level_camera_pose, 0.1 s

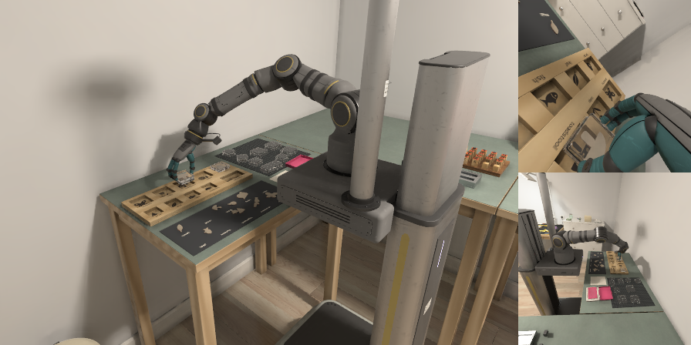R -270 530 1088, -8 99 6, -72 -2 -69, 52, tips 12 7 105, 18 71 106, 3 71 105. Base. Camera 584, -1 44 90, 100 2 0
R433632522492599506428498431052t500500500i500500500m500500500 B500500500

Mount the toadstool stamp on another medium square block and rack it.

R432636524491599506431498428037t500512500i500493499m500496499
